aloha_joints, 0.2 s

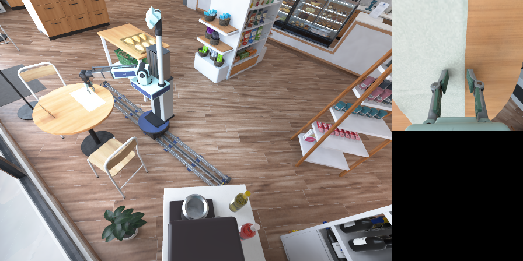R joints 46 83 75 82 -1 -83 44, 474 -438 19, -2 0 -100, -100 0 2, 40. Torso joints 586. Base. Camera 1005 1376 1411, -53 -33 -78, -64 76 11
[0.798, 1.442, 0.075, 0.082, -0.011, -1.455, 0.775, 0.42, 0.586, 0.000, 0.000, 0.000]

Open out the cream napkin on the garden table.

[0.797, 1.435, 0.075, 0.083, -0.011, -1.447, 0.776, 0.42, 0.586, 0.000, 0.000, 0.000]
